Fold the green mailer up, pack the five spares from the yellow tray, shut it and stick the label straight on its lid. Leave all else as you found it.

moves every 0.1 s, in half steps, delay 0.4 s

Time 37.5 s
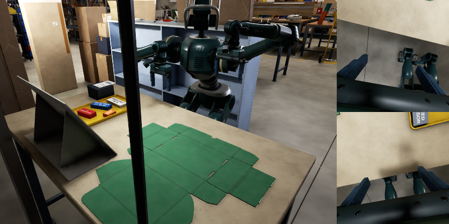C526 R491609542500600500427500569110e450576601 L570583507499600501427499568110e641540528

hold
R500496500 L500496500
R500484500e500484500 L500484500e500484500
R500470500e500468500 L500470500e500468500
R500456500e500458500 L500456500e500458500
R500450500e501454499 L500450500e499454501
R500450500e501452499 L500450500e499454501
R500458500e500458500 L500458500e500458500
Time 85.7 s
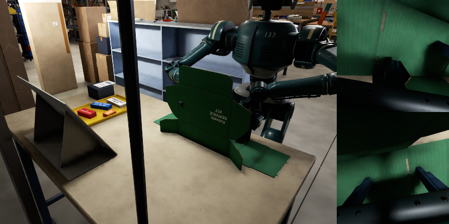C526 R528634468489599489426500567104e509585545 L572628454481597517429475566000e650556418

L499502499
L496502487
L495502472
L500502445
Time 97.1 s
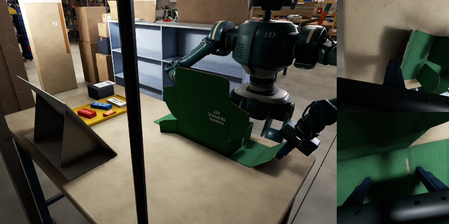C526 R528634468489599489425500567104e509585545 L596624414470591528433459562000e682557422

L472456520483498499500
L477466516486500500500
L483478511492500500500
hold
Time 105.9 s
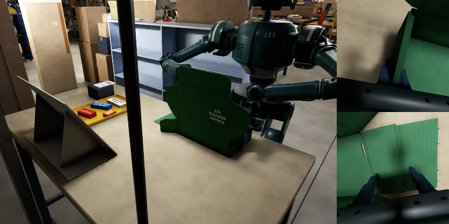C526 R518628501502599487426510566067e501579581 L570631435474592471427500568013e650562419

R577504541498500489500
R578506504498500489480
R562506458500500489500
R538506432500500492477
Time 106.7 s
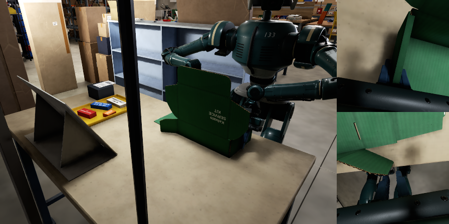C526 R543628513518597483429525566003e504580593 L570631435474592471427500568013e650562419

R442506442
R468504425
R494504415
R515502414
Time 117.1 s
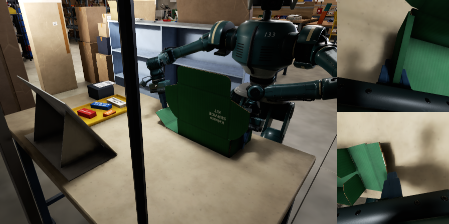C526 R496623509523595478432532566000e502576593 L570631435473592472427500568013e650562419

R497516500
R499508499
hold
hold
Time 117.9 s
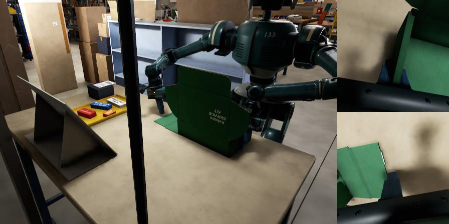C526 R493632512520596481431528567000e503577594 L570631435473592471427500568013e650562419

R512498486507500507500
R512498486508500509500
R512502486508500509500
R510506488507500507500
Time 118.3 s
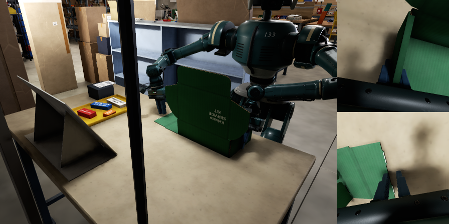C526 R495632510516597484430523567031e502578591 L570631435473592471427500568013e650562419

R507510488504500504500
R506516492504500502500
R504516493504500502500
R506512492
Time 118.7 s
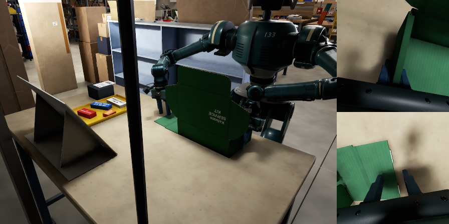C526 R497631508511599489429515568044e502579587 L570631435473592471427500568013e650562419

R509508489
R515506483
R516506482
R513506485
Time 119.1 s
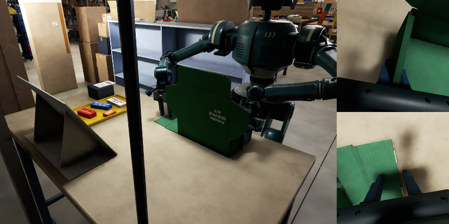C526 R499634506508599492428511569044e502581585 L570631435473592471427500568013e650562419

R510506488
R510506488
R510506488
hold
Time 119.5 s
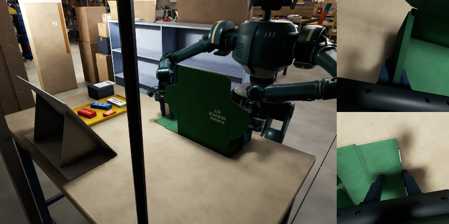C526 R501634505507600493428510569045e502581583 L570631435473592471427500568013e650562419

hold
R510504488
R510498488
R512490486495498494500
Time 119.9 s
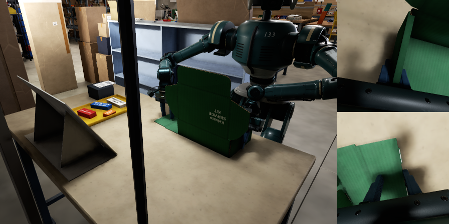C526 R501634504506600494429509569045e502581582 L570631435473592471427500568013e650562419

R512478486493498493500
R515466486493498493500
R518462484493498493500
R522460479492498491500
R525462477492498491500
R525472477493498493500
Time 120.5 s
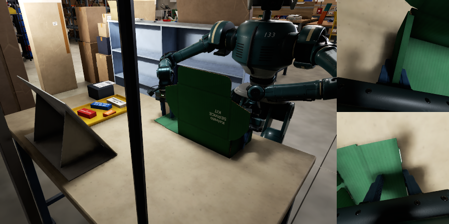C526 R501629504508599492429512569045e501580583 L570631435473592472427500568013e650562418

R522480479
R513488488495500494500
R501492499
R488494511496498493500
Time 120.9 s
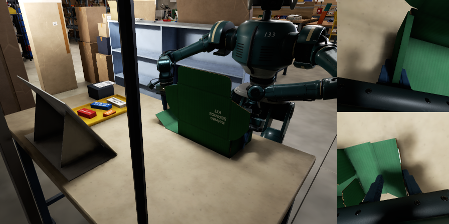C526 R504621501511599489429516569045e500578581 L570631435473592472427500568013e650562418

R478496521496498493491
R468504527496500496500
R465512530496500496479
R464522531496500496500
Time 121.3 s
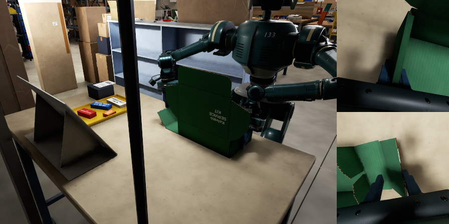C526 R505618500513598486429519568044e500577582 L570632435473592472427500568013e650562418

R465530530496500496474
R472540523497500494500
R483544514
R490538507499500499500
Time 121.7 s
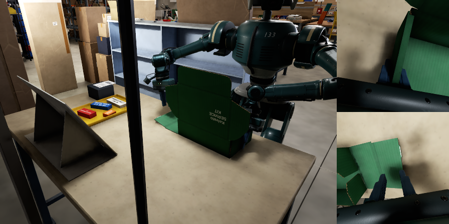C526 R497620508517597483430524567019e501575590 L570631435473592472427500568013e650562419

R496526501
R499514499
hold
hold
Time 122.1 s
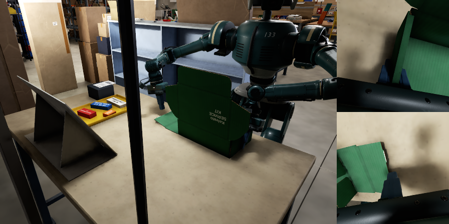C526 R493628512520596481430528566000e502576594 L570631435473592472427500568013e650562418

hold
R500506497
R502510496
R504516493
R506520492501502499500
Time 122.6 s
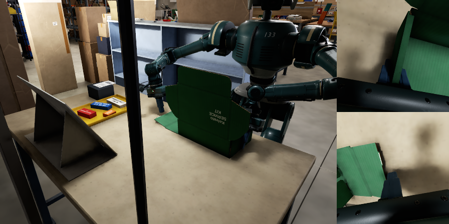C526 R493630512520596481430528566000e503577594 L570631435473592472427500568013e650562419

R510518488
R512510483
R510500485497500497500
R512492486493500493500
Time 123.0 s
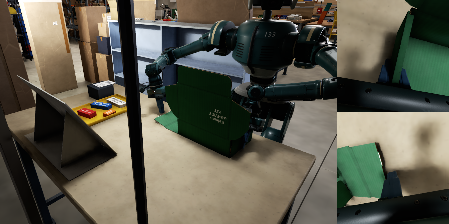C526 R494633511520596481431528567000e503578593 L570631435473592472427500568013e650562418

R516484482488500487500
R521478478486498485500
R526474473488498487500
R534472469492498491500
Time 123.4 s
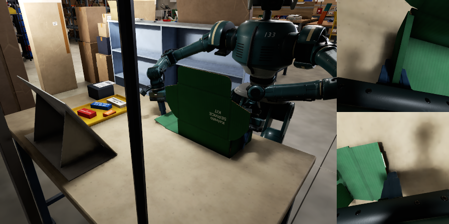C526 R496633509521596480432529567000e503579593 L570631435473592472427500568013e650562419

R536470466
R528464471499500501500
R525458474498500507500e496502484
R523452475500500511500
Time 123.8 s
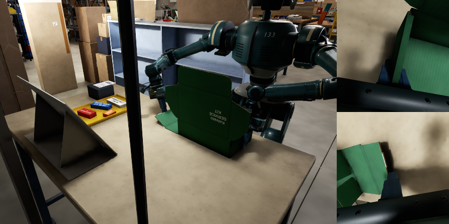C526 R500627505529591472435541564000e503579593 L570631435474592472427500568013e650562418

R523452475500500514500
R525456474499500517500
R521468478500500514500
R513480485500500508500
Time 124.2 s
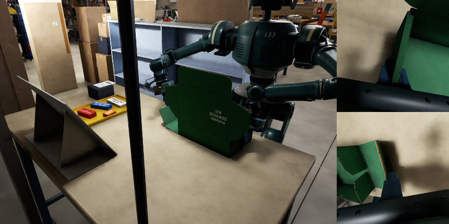C526 R505619500526592471433539564000e502578589 L570632435474592472427500568013e650562418

R505490490
hold
R497502497500500500500
hold
